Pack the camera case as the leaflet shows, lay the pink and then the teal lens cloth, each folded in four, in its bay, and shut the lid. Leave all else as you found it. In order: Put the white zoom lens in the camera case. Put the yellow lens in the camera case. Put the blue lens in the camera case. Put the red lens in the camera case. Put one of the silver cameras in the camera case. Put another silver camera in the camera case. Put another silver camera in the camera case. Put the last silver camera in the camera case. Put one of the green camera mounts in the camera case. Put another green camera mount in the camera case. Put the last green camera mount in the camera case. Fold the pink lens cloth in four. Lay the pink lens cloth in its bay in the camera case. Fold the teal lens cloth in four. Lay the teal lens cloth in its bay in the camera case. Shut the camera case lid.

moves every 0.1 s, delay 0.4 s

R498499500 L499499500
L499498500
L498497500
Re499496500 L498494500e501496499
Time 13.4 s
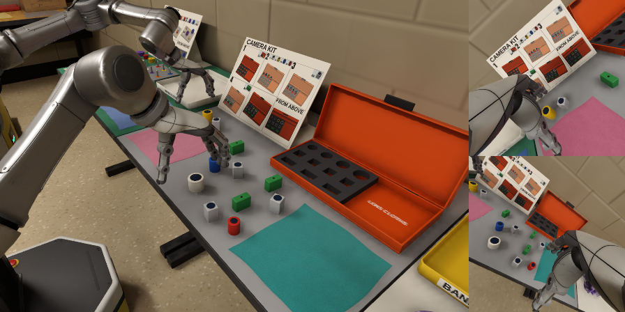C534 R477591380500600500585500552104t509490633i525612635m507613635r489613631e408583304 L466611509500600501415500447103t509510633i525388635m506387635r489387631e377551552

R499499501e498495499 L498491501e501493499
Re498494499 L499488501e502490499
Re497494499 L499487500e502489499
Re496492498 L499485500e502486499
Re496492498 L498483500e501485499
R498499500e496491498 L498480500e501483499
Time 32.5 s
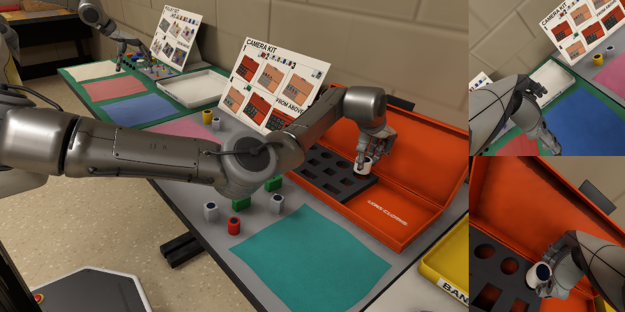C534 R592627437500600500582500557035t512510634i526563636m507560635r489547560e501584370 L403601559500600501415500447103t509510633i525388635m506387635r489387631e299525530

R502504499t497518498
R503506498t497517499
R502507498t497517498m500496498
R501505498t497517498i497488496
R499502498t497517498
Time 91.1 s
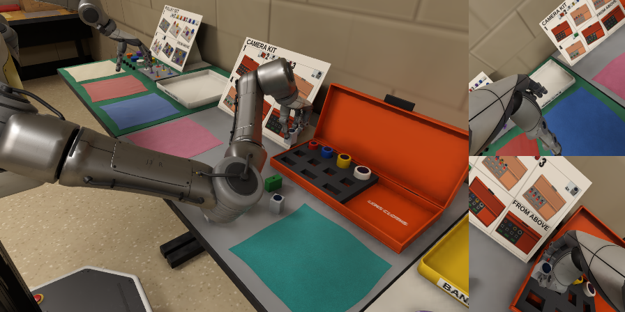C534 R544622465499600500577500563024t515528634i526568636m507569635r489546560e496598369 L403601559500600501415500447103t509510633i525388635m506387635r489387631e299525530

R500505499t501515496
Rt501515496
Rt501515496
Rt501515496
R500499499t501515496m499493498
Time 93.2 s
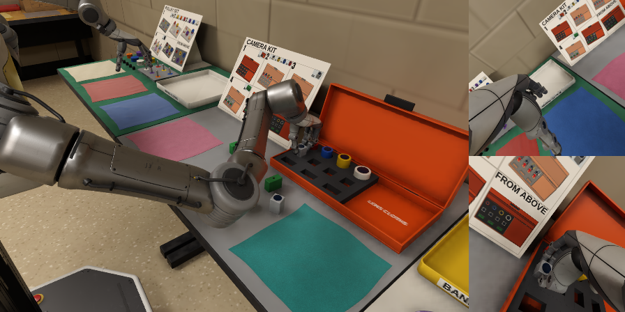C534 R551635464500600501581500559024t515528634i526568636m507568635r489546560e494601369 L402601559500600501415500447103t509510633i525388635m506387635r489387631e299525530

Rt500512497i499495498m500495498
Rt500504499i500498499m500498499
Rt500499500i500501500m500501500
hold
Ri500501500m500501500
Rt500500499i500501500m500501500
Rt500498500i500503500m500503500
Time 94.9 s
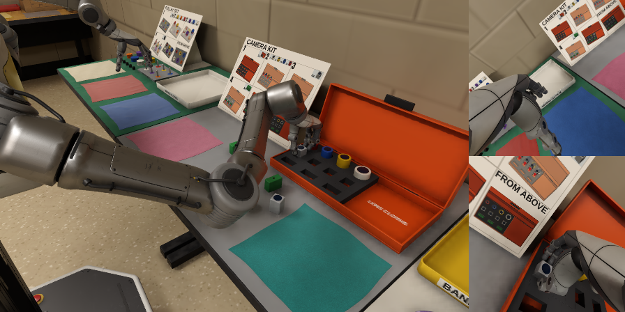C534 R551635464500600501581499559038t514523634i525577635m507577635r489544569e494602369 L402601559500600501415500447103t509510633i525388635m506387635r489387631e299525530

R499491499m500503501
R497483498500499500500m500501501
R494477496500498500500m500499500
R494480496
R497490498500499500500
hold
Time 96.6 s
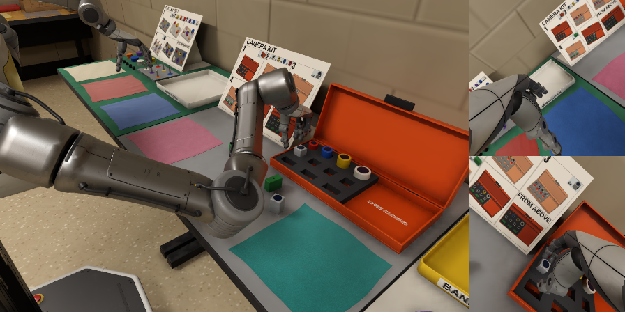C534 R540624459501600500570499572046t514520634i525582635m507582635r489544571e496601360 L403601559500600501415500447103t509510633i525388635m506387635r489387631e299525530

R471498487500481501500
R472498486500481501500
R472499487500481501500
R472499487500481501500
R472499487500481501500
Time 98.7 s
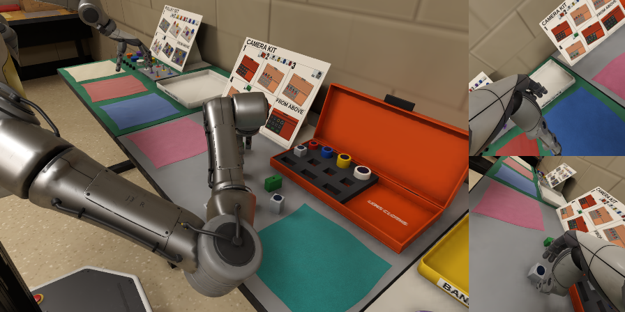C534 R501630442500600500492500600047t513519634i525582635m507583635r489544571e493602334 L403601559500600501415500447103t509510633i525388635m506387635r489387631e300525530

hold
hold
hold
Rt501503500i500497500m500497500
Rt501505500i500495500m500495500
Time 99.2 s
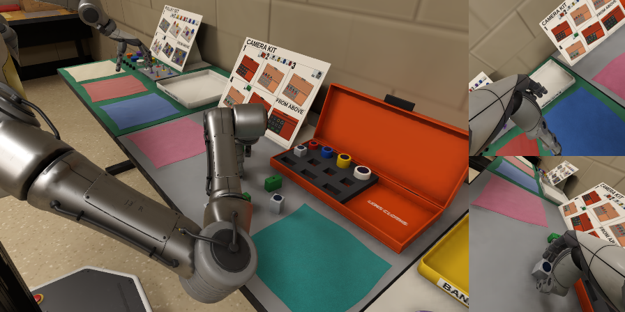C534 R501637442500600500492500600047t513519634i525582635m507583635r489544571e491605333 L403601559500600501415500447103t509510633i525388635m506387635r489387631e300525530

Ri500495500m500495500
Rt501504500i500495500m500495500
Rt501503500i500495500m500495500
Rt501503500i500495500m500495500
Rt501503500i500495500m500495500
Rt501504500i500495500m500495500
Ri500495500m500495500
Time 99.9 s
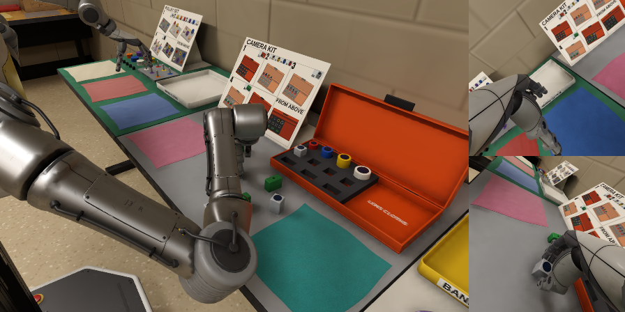C534 R501637442500600500492500600036t514524634i525577635m507577635r489544571e491605333 L403601559500600501415500447103t509510633i525388635m506387635r489387631e300525530

Rt500501500i500499500m500499500
Rt500506499i500497499m500498499r500500499
Rt501512497i499495498m500496497r500500497
Rt501515496i499494498m500494497
Rt501514496r500500497
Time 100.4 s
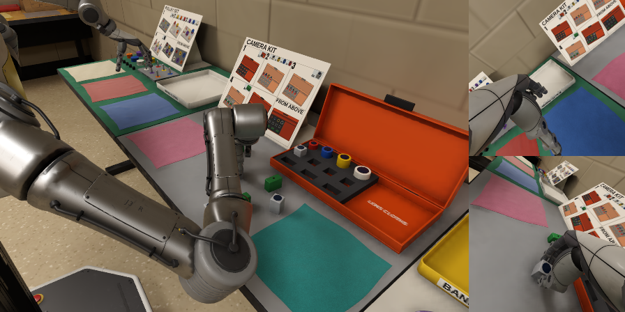C534 R501637443500600500492500600026t515528634i526569636m507570635r489544570e491605333 L403601559500600501415500447103t509510633i525388635m506387635r489387631e300525530

Rt501514497i499492498m500493498r500500497
Rt501514497r500500497
Rt501514497r500500497
Rt501514497r500501497
Rt501514496r500501497
R499497499t501514496r500501497
R499492499t501514496r500501498
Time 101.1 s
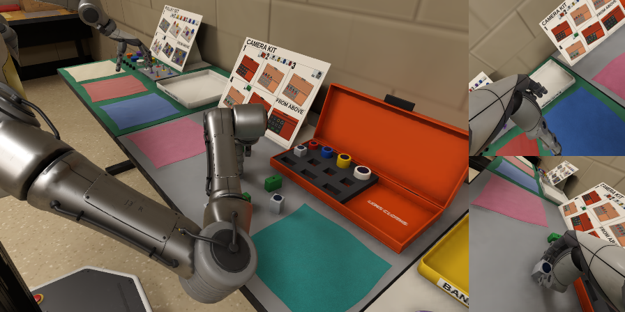C534 R501637442500600500492500600024t515529634i525569635m507570635r489544565e491605333 L403601559500600501415500447103t509510633i525388635m506387635r489387631e300525530

R500484499t501514497
R500476499t501514497r500501499
R504470500500503500500t501514497
R511466500500506500500t501514496i499493498
R520473500500511500500t501514496
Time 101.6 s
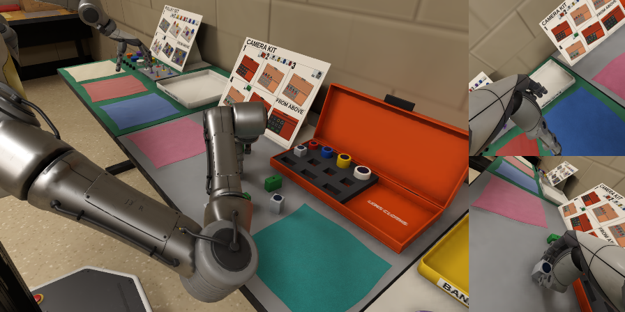C534 R501635443500600500492500600024t515529634i526569635m507570635r489545561e492604333 L403601559500600501415500447103t509510633i525388635m506387635r489387631e300525530

R528486502500515500500t501514496
R533497503500517500500t501514497
R534499505500517500500t501514497
R534500505500518500500t501514497
R534500504500518499500t501514496
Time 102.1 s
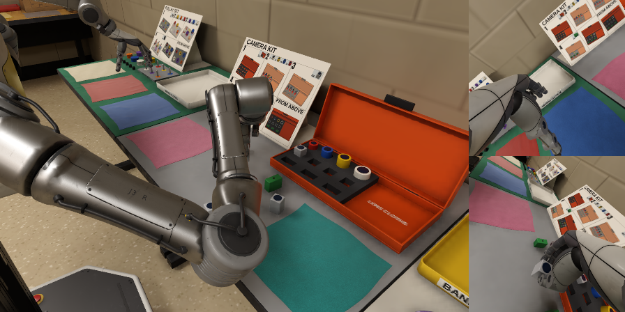C534 R507621443500600500504500600024t515529634i526569635m507570635r489546560e496597335 L402601559500600501415500447103t509510633i525388635m506387635r489387631e300525530

R534500503500518499500t501514496
R535500503500518499500t501514496
R535500504500518499500t501514497
R535500504500518499500t501514497m499493498
R535499504500518498500t501514497
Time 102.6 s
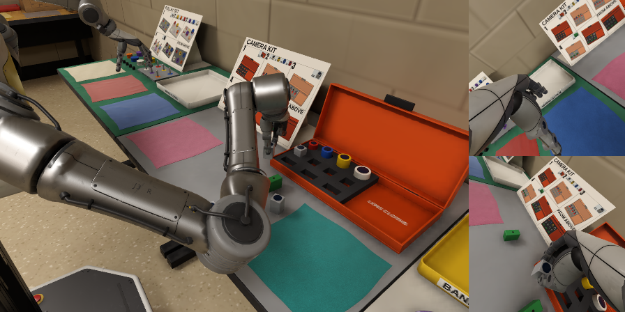C534 R525621446499600500535501594024t515529634i526569635m507570635r489546560e497597340 L403601559500600501415500447103t509510633i525388635m506387635r489387631e300525530

R535500503500518498500t501514496
R535500503500517499500t501514496
R533503503500517499500t501514496
R528507504500514498500t501514496
R519515503500509498500t501514496
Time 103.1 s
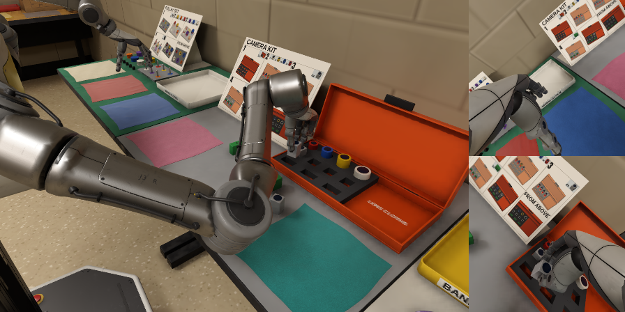C534 R546621449499600500566501575024t515529634i525569635m507569635r489546560e498596351 L403601559500600501415500447103t509510633i525388635m506387635r489387631e300525530

R511517502500505499500t501514496
R505515501t501514497
R502509500t501514497
Rt501514497
R499501499501500499500t501514496
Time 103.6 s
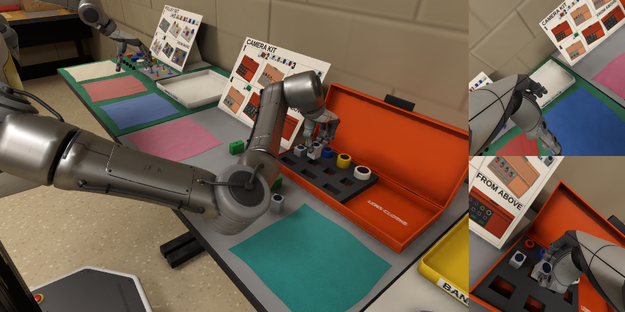C534 R558625451499600500580501560024t515529634i525569635m507569636r489546560e498595359 L403601560500600501415500447103t509510633i525388635m506387635r489387631e299525530

Rt501514496
Rt501514496
Rt501514496
R499502500t501514497
R499504500t501514497
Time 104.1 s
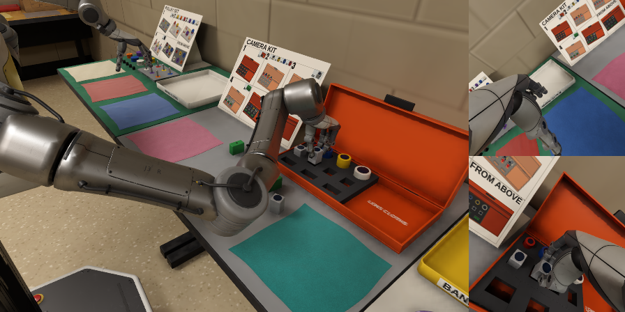C534 R559629452500600500580500559024t515529634i525569635m507569636r489546560e497597360 L403601559500600501415500447103t509510633i525388635m506387635r489387631e299525530

R500504499t501514497
R500504498t501514496
R500504499t501514496
R499505499t501514496
R499505499t501514496
R500505499t501514497
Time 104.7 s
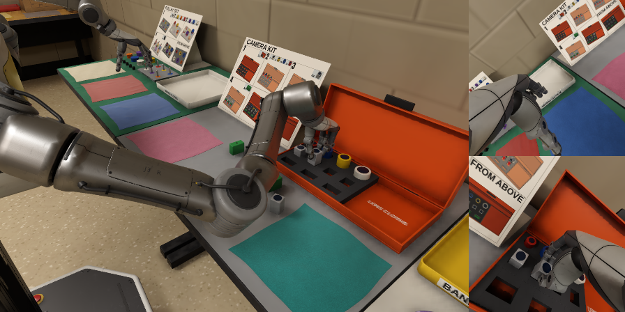C534 R559631452500600500581500559024t515529634i525569635m507569636r489546560e497598360 L403601559500600501415500447103t509510633i525388635m506387635r489387631e299525530

R500504499t501514497
R500503499t501514497
Rt501514496
Rt501514496
Rt501514496
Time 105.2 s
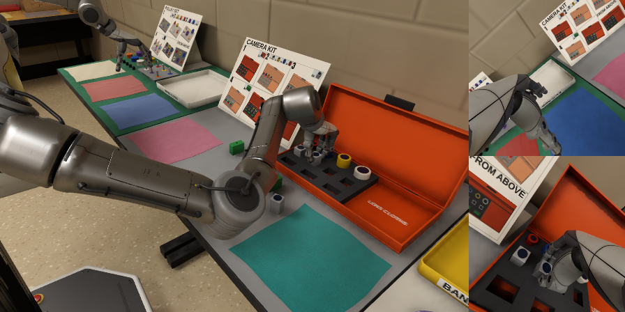C534 R559634452500600500581500559024t515529634i525569635m507569636r489546560e496600360 L403601559500600501415500447103t509510633i525388635m506387635r489387631e299525530

Rt501514496
R499499498t500507499i500496499m500496499
Rt500500501i500500501m500499500
Rt500499500i500501500m500501500
hold
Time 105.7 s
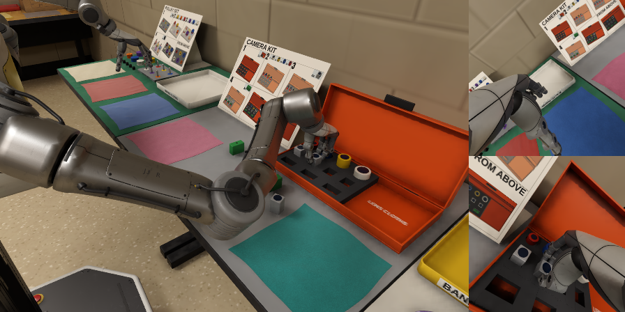C534 R560635452500600500581500559024t515529634i525569635m507569636r489546560e496600360 L403601559500600501415500447103t509510633i525388635m506387635r489387631e299525530

Rt500500499i500501499m500501499
Rt500499500i500502500m500501500
Rt499496500i500505500m500505500r500500501
Ri500506500m500507500r500498505
Rt500498500r500499506
Rm500505500r500499506
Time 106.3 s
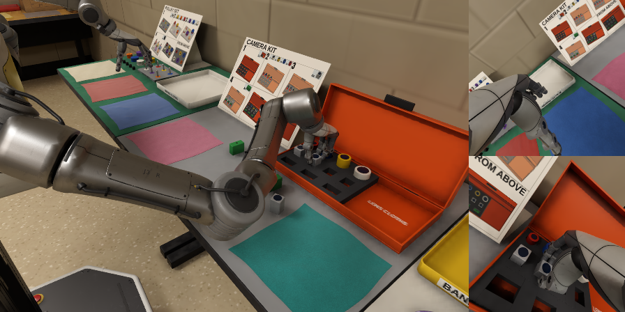C534 R559635452500600500581500559028t515526634i526571635m507571635r489546560e496600360 L403601559500600501415500447103t509510633i525388635m506387635r489387631e299525530

Rt500501500r500499506
R500500500m500504501
Rr500499503
R500500500500499500500m500505501
Rm501505501
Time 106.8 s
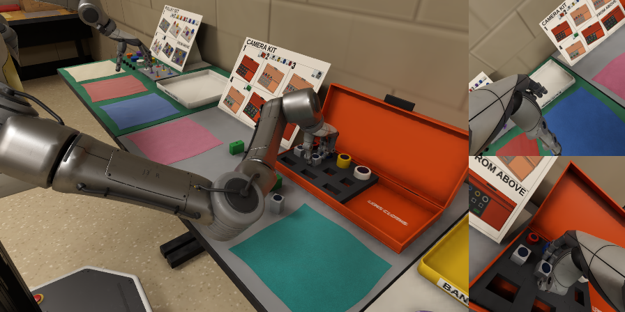C534 R559635452500600500581500559037t514523634i526577635m507575635r489545567e496600360 L402601559500600501415500447103t509510633i525388635m506387635r489387631e300525530

hold
R500498499m501505501
R499494499
R498487499
R497480497
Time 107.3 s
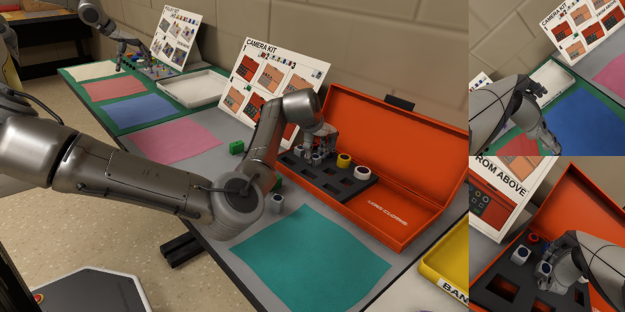C534 R559635452501600500580499560037t514524634i526577635m507576635r489543571e496600360 L402601559500600501415500447103t509510633i525388635m506387635r489387631e300525530

R497479495m500498500
R498487496m500497499
hold
hold
hold
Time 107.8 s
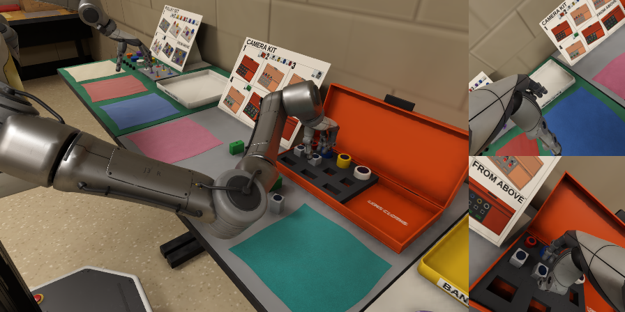C534 R559628451501600500580499560039t514524634i526577635m507580636r489543571e497598359 L402601560500600501415500447103t509510633i525388635m506387635r489387631e299525530

hold
hold
R499500499
hold
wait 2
R490495487500497500500t499497500i500504500m499503500
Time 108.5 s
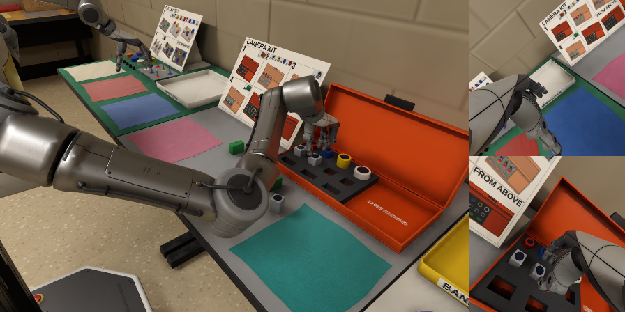C534 R558627451501600500580500560037t514524634i526577635m507578635r489543571e497597359 L403601559500600501415500447103t509510633i525388635m506387635r489387631e299525530

R480490474500495500500t499495500i500506500m499505500
R475490464500493500500e498503457
R472493460500492500500i500502500e496502453
R471497458500491501500
R471499457500491501500
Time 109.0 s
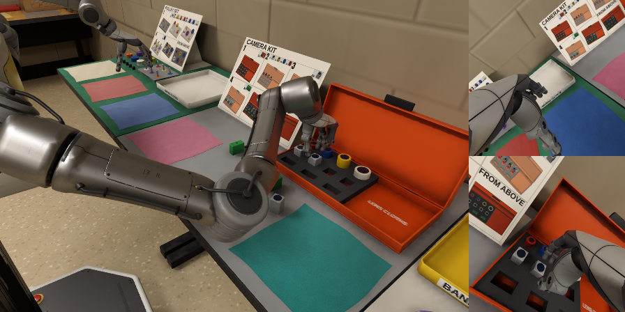C534 R556626448501600500579500562041t514523634i526579635m507580635r489543571e497598357 L403601560500600500415500447103t509510633i525388635m506387635r489387631e299525530

R471500457499490501500
R470500457499490501500
R472500458500491501500
R475502461500492501500
R479505468499493501500
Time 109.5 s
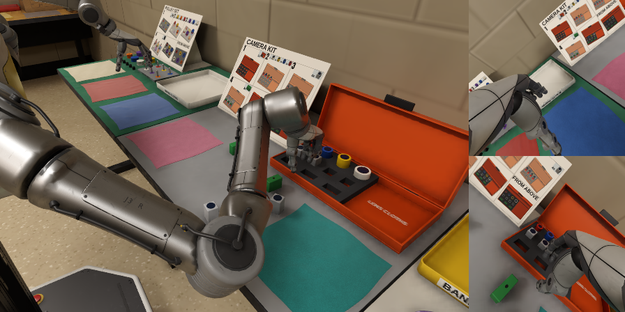C534 R541624428502600501569498573048t513519634i526583635m506583635r489543571e494600332 L403601559500600501415500447103t509510633i525388635m506387635r489387631e299525530

R482508476499495502500
R488510485
R494509492
R497506497500500500500
hold
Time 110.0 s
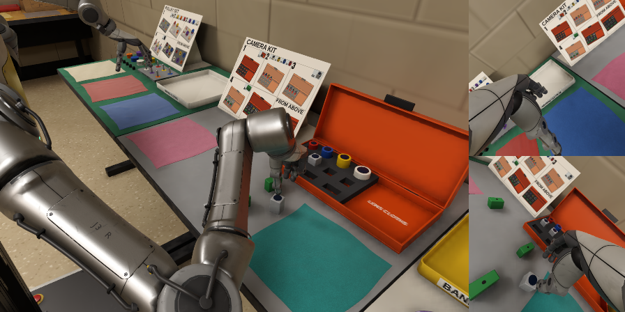C534 R528626409502600500557499582048t513519634i526583635m506583635r489543571e485598308 L402601559500600501415500447103t509510633i525388635m506387635r489387631e300525530

hold
hold
R499503501
R499507502
R498512502
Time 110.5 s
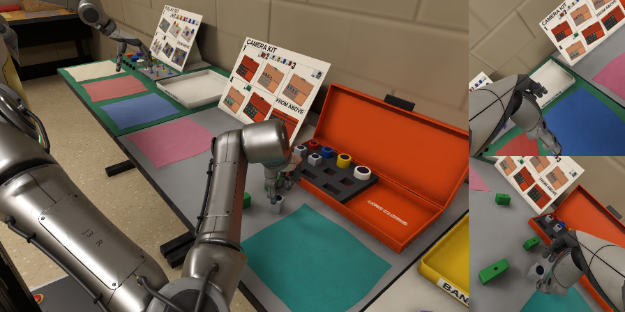C534 R526629406501600500556500583048t513519634i526583635m506583635r489543571e482599304 L403601559500600501415500447103t509510633i525388635m506387635r489387631e300525530

R499514501
R499513500500500501500
R499509499
R499504499
hold
hold
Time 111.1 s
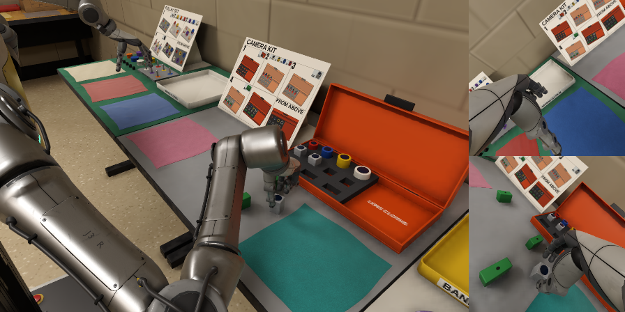C534 R525634407501600500556500583048t513519634i526583635m506583635r489543571e481601305 L403601559500600501415500447103t509510633i525388635m506387635r489387631e300525530

Rt500502500i500498500m500499500
Rt501505500i500495500m500496500
Rt501505500
Rt501504500i500495500m500496500
Rt501504500i500495500m500496500
Ri500495500m501496500
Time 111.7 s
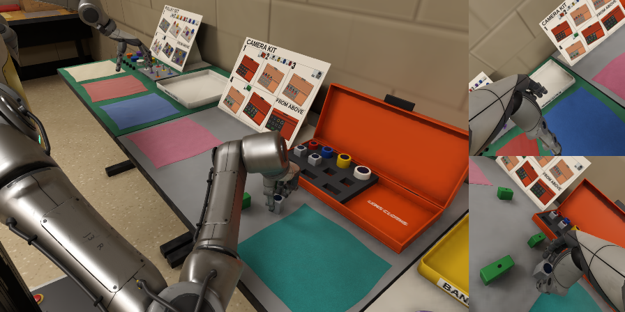C534 R525636407500600500556500583046t514520634i526582635m506582635r489543571e481602305 L403601559500600501415500447103t509510633i525388635m506387635r489387631e300525530

Rt501503500i500495500m501496500
Rt501504500i500495500m500496500
Ri500495500m500496500
Rt500499500i499500500m500496500
Rm500496500
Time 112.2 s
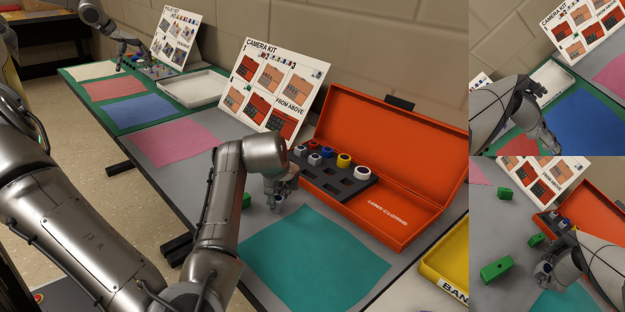C534 R525636407500600500556500583032t515527634i526573635m507575635r489543571e481602305 L403601559500600501415500447103t509510633i525388635m506387635r489387631e300525530

Rt500503499i500497499m499500500
Rt501510498i500494499m500499499r500500499
Rt501515497i500492498m500496498r500500497
Rt501515497i499492498m500494498
R500499499t501514497r500500497
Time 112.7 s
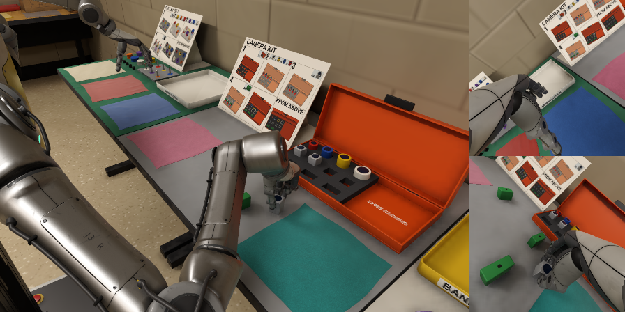C534 R525636407500600500556500583028t515527634i525571635m507570635r489543571e481602305 L403601559500600501415500447103t509510633i525388635m506387635r489387631e300525530

R500495499t501514497r500500497
R500490498t501514497r500500497
R499482498501500499500t501514496r500500497
R500475499t501514496r500501497
R506467501500502500500t501514496r500501497
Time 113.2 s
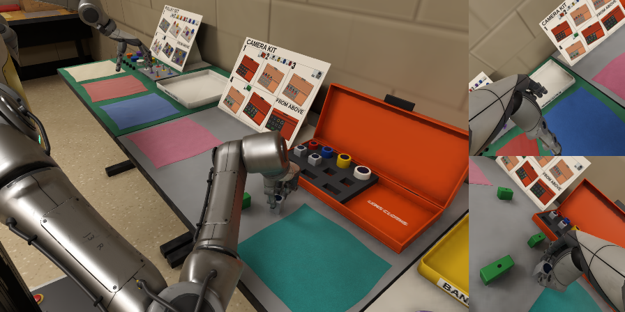C534 R525636407500600500556500583025t515530634i526569635m507571635r489543567e481602305 L403601559500600501415500447103t509510633i525388635m506387635r489387631e300525530

R514465505500504500500t501514497
R527476510500505500500t501514497r500501498
R538489514501507500500t501514497i498491498
R544496516501508500500t501514496r500501499
R544499516500508499500t501514496r500502499
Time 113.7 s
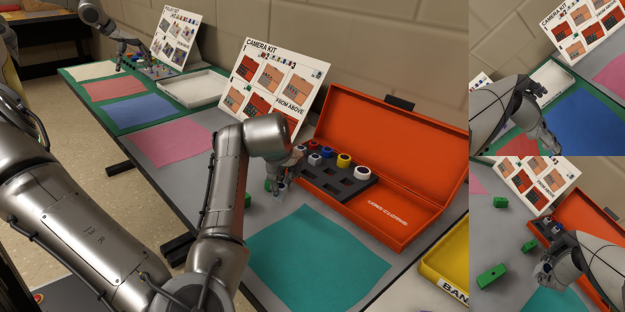C534 R527624407500600500558499581024t515530634i526570636m507571635r489544563e483597305 L402601559500600501415500447103t509510633i525388635m506387635r489387631e300525530

R544499516500509499500t501514496
R543500516500509499500t501514496i499491497
R544499517500509499500t501514496
R544500517500508498500t501514496
R542502516501508498500t501514497
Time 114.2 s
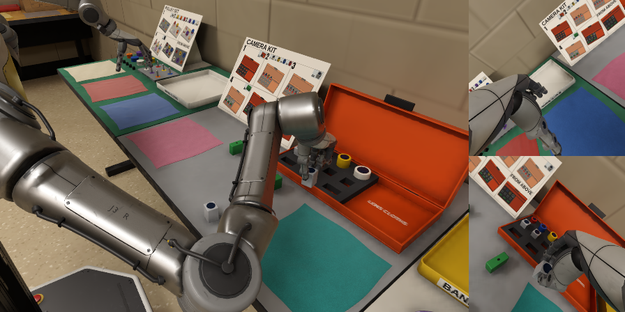C534 R548620415500600501568500573024t515530634i525570636m507571635r489546560e492594318 L403601559500600501415500447103t509510633i525388635m506387635r489387631e300525530

R538505514500507498500t501514497
R528511510500505498500t501514497
R516516507500503499500t501514496
R507516503t501514496
R503512501t501514496
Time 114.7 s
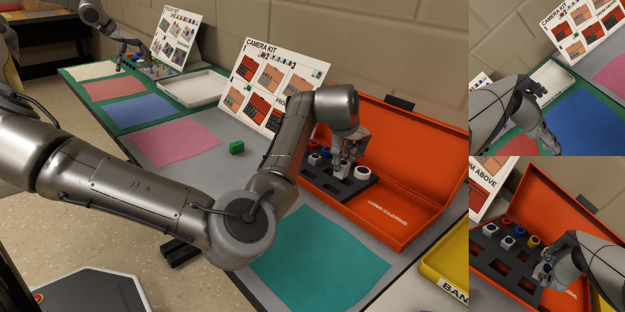C534 R573621425499600501579500562024t515529634i525569635m507570635r489547560e500591341 L403601559500600501415500447103t509510633i525388635m506387635r489387631e299525530

Rt501514496
R500502499t501514496
Rt501514497
Rt501514497
Rt501514497
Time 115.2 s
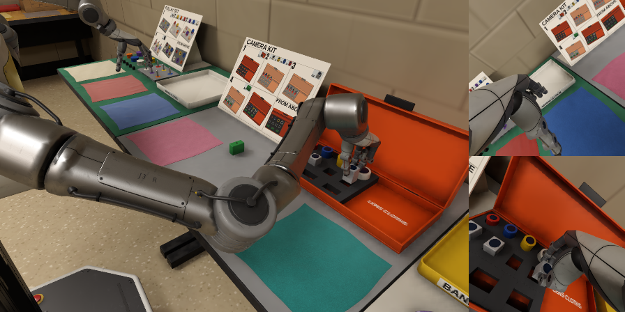C534 R577628427500600500580500560024t515529634i525569635m507570635r489547560e499593347 L403601559500600501415500447103t509510633i525388635m506387635r489387631e299525530

R499500499500501499500t501514496
R498501500500502499500t501514496
R498501501t501514496
R498501501500502500500t501514496
R498502501t501514497
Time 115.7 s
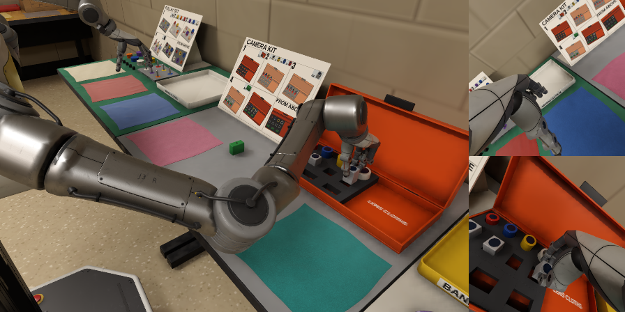C534 R578628428500600501580499559024t515529634i525569635m507570635r489547560e499593347 L403601559500600501415500447103t509510633i525388635m506387635r489387631e299525530

R498504500500501500500t501514497
R498504500t501514497
R499505499t501514496
R499505499t501515496
R500505499t501515496
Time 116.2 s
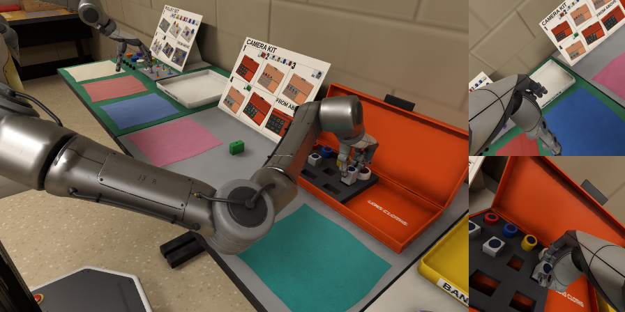C534 R577629428501600500582499557024t515529634i525569635m507570635r489547560e499594347 L403601559500600501415500447103t509510633i525388635m506387635r489387631e299525530

R500505499t501514496
R500505499t501514496
R500505499t501514496
R500504499t501514496
Rt501515497
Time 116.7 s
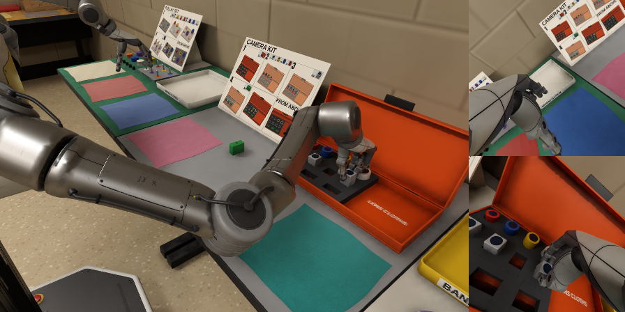C534 R577632428501600500582499557024t515529634i525569635m507570635r489547560e498596347 L403601559500600501415500447103t509510633i525388635m506387635r489387631e299525530

Rt501515497
Rt501515497
Rt501515496m500496499
R500499499500500500500t501515496
Rt501515496
Rt501515496
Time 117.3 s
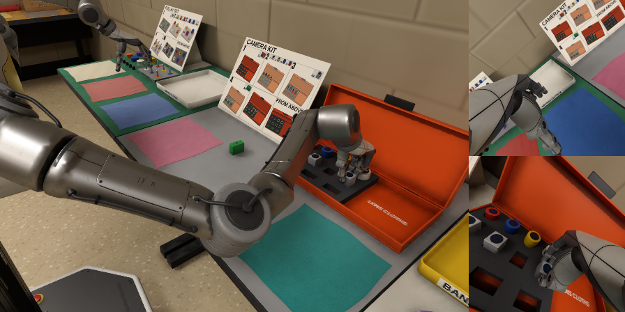C534 R577634429501600500582499557024t515529634i525569635m507570635r489547560e498597348 L402601559500600501415500447103t509510633i525388635m506387635r489387631e300525530

Rt501515496
Rt501515496m500496498
Rt501515496
Rt501515496
Rt501515497
Rt501515497
Rt500509498i499495499m500497499
Rt500502500i500499500m500499500
Rt500500499i500501500m500501500
Rt500500499
Rt500500499i500501500m500502500
Rt500499500i500501500m500502500
Rt500497500i500503500m500505500
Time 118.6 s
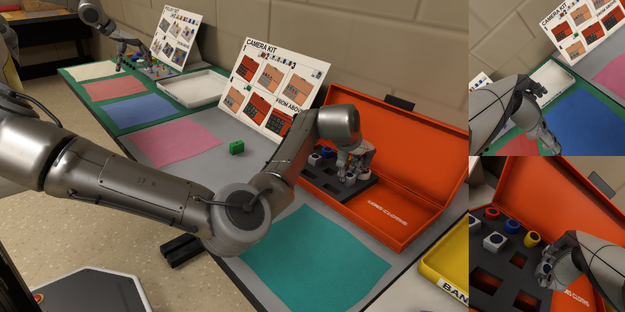C534 R577634429501600500582499556026t515528635i525569636m507570635r489547560e498597348 L403601559500600501415500447103t509510633i525388635m506387635r489387631e299525530

hold
Rm500504500
Rt500501500m500504501
Rt500501500
hold
